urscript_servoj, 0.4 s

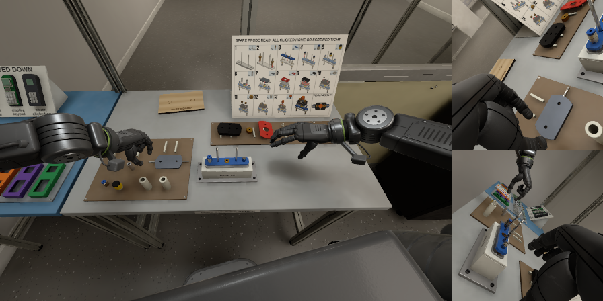R joints 109 95 -128 120 143 -39 -79, 389 -261 115, 16 39 -91, 36 83 42, 81, tips 13 -10 103, 18 89 104, 3 90 105, -11 90 102, -24 88 86. L joints 113 57 -123 129 62 -43 49, 450 136 125, 0 0 -100, -81 59 0, 15, tips 13 -20 104, 13 -59 105, 6 -36 62, -8 -34 56, -18 -33 50. Torso joints 740. Base. Head -13 53. Camera 124 -17 535, 58 -13 -80, -23 -97 0
servoj([1.9099, 1.6541, -2.2318, 2.0994, 2.4949, -0.6730, -1.3762]) # right
rq_move(0) # right
set_thumb([0.013, -0.010, 0.103]) # right
set_index([0.018, 0.089, 0.104]) # right
set_middle([0.003, 0.090, 0.105]) # right
set_ring([-0.011, 0.090, 0.102]) # right
set_little([-0.024, 0.088, 0.086]) # right
servoj([1.9667, 0.9871, -2.1419, 2.2583, 1.0888, -0.7536, 0.8551]) # left
rq_move(208) # left
set_thumb([0.013, -0.020, 0.104]) # left
set_index([0.013, -0.059, 0.105]) # left
set_middle([0.006, -0.036, 0.062]) # left
set_ring([-0.008, -0.034, 0.056]) # left
set_little([-0.018, -0.033, 0.050]) # left
set_torso([0.740])
set_base([0.000, 0.000, 0.0000])
set_head([-0.2284, 0.9312])

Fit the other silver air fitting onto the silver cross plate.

servoj([1.9089, 1.6516, -2.2334, 2.0977, 2.4956, -0.6713, -1.3781]) # right
servoj([1.9001, 1.2887, -2.1413, 2.0648, 1.6198, -0.6615, -0.1427]) # left
set_middle([0.005, -0.036, 0.061]) # left
set_base([0.000, 0.000, 0.0004])
set_head([-0.2273, 0.9299])
